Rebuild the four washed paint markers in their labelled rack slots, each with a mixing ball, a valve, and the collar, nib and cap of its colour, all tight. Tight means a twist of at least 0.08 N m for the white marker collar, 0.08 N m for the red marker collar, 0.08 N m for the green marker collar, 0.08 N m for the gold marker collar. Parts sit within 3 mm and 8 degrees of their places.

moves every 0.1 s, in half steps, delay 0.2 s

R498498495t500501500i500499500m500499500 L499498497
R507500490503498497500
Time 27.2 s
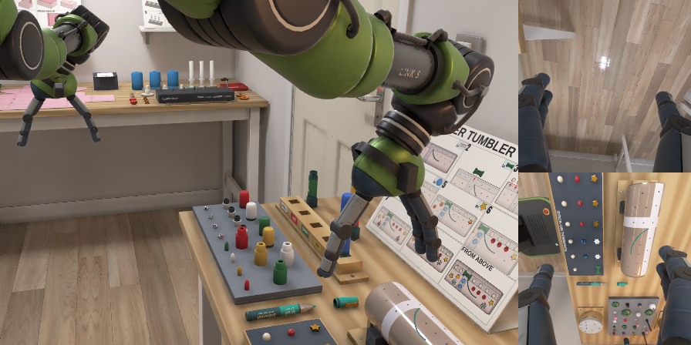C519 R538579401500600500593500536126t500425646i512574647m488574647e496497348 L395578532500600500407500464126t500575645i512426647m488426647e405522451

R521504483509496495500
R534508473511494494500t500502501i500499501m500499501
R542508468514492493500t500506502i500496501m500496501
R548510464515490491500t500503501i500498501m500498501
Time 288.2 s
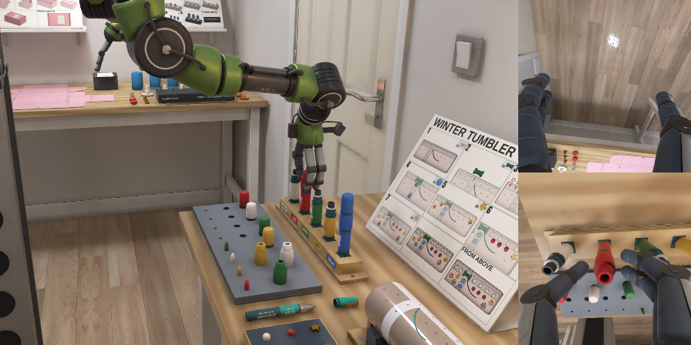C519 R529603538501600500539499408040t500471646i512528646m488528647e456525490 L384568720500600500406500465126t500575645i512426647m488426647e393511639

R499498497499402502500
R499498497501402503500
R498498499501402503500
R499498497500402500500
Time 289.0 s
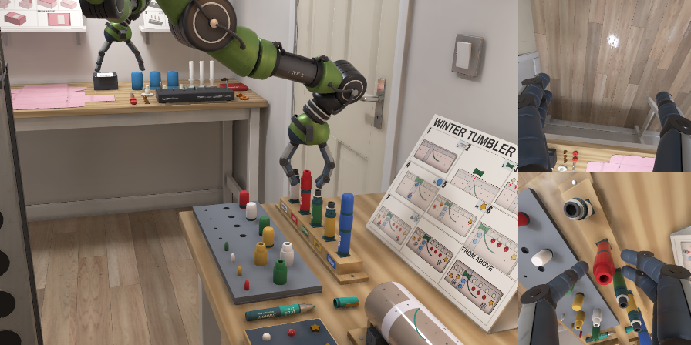C519 R529603538500600500600500501040t500471646i512528646m488528647e474515501 L384568720500600500406500465126t500575645i512426647m488426647e393511639

R496498498498402499500
R496498498500402500500
R496498498499402502500
R497498497500402500500
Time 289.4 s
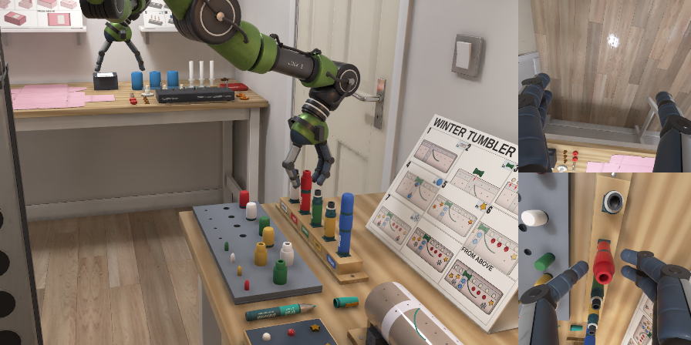C519 R530603538500600500582500557040t500471646i512528646m488528647e475513507 L384568720500600500406500465126t500575645i512426647m488426647e393511639

R496498498498402499500
R494500498498402499500
R496500498498402499500
R497500497500402500500
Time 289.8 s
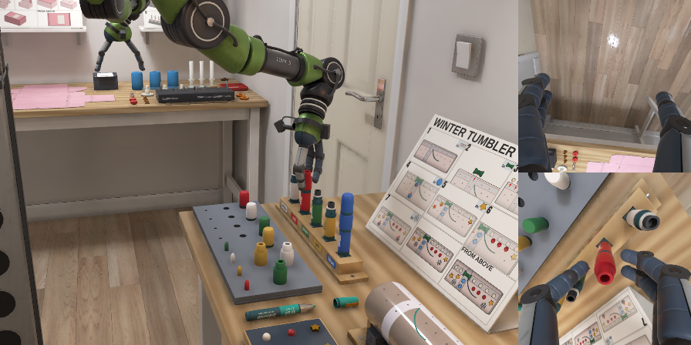C519 R529603538500600500537500593040t500471646i512528646m488528647e470515508 L384568720500600500406500465126t500575645i512426647m488426647e393511639

R499498497500402500500
R499498497501402498500
R499498497501402498500
R497500497501402498500
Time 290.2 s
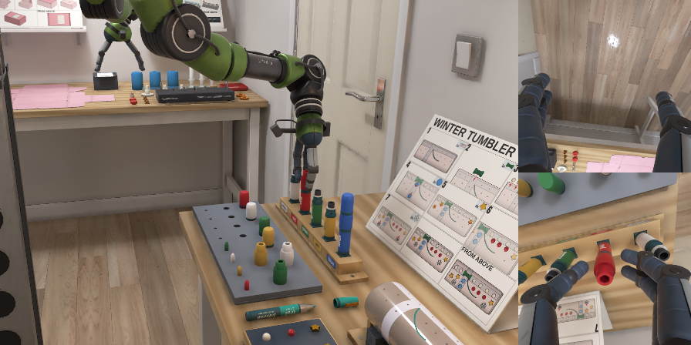C519 R529603538500600500478500598040t500471646i512528646m488528647e462520505 L384568720500600500406500465126t500575645i512426647m488426647e393511639

R497500497500402500500
R497500497500402500500
R499498497501402498500
R499498497501402498500
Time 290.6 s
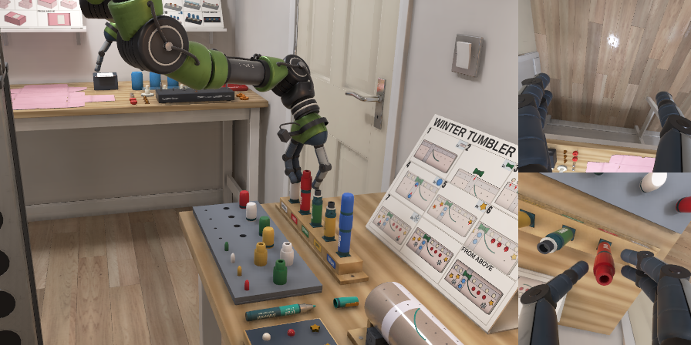C519 R529603538499600500428500569040t500471646i512528646m488528647e452525499 L384568720500600500406500465126t500575645i512426647m488426647e393511639

R497498497501402498500
R498498495501402498500
R500498496501406498500
R502498496503420499500
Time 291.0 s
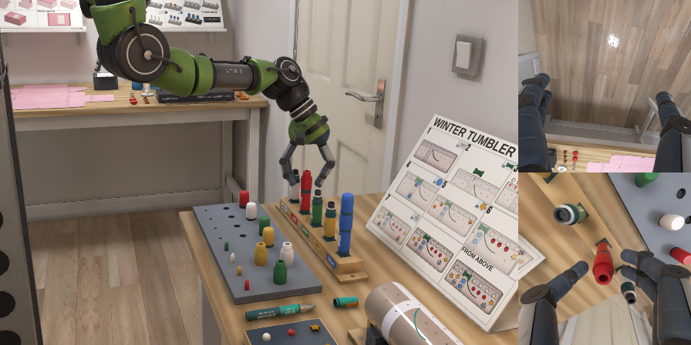C519 R529603538499600500401499517040t500471646i512528646m488528647e445528492 L384568720500600500406500465126t500575645i512426647m488426647e393511639

R502498496503438499500t500504500i500496500m500495500
R503498497501462498500t500503499i500498499m500497499
Rt500509498i500494499m500493498
R501500498500494500500t500502500i500499500m500498500
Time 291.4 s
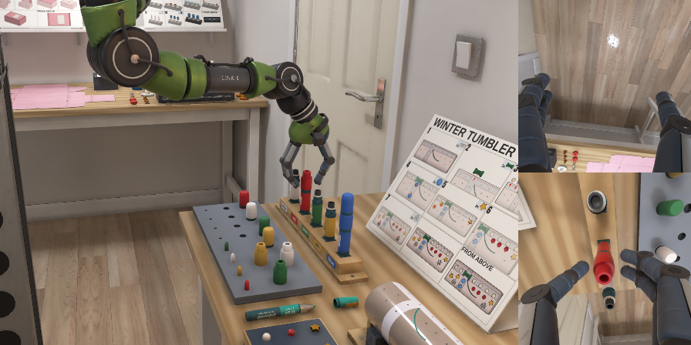C519 R529603538500600500404500471037t500473646i512527646m488526647e441529488 L384568720500600500406500465126t500575645i512426647m488426647e393511639

Rt500507498i500495499m500495499
R499498497t500498501i500500501m500501501
hold
hold
R499500497t500503500i500497500m500497500
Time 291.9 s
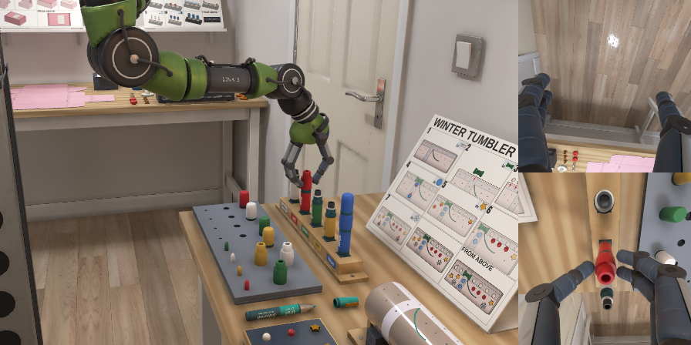C519 R529603538500600500406500467026t500479644i512522646m488521646e441529487 L384568720500600500406500465126t500575645i512426647m488426647e393511639

R501500498t500504500i500495500m500495500
Rt500504500i500495500
Rt500504500i500495500m500495500
Rt500504500i500495500m500495500
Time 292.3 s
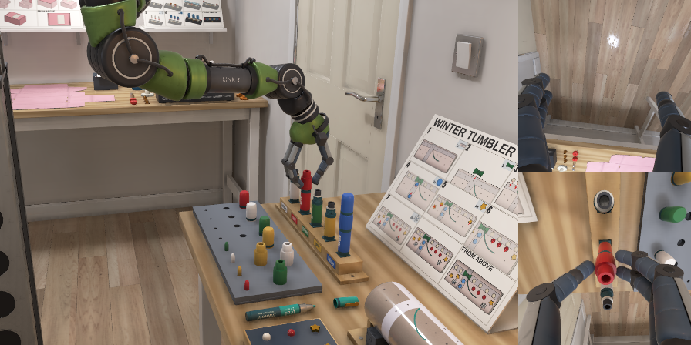C519 R529603538500600500406500467024t500479645i512521647m488520646e441529488 L384568720500600500406500465126t500575645i512426647m488426647e393511639

Rt500502500i500499500m500499500
Rt500504499i500497499m500497499
Rt500508496i500494497m500494497
Rt500512495i500491496m500490496
hold
